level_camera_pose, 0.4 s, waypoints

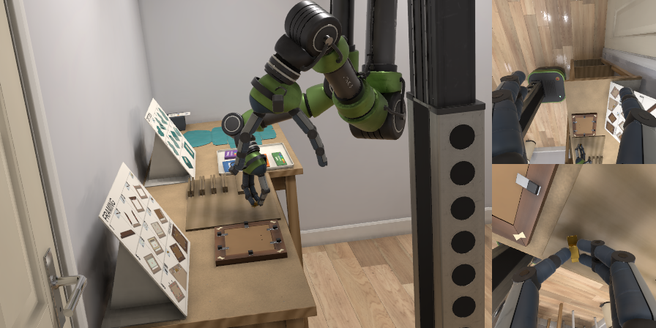R -32 643 1805, 0 100 1, -61 -1 79, 9, tips 0 -13 145, 12 13 146, -12 13 146. L 29 310 1072, -2 100 -2, -100 -2 8, 126, tips 0 75 145, 12 -74 147, -12 -74 147. Base. Camera 1502, -3 28 96, 99 11 0
R492661701500600501439499579009t500500500i500500500m500500500 L507578518498600498400498508126t500500500i500500500m500500500 B500500500

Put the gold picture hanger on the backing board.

R493661676500600500407500536000t500503499i500497499m500497499
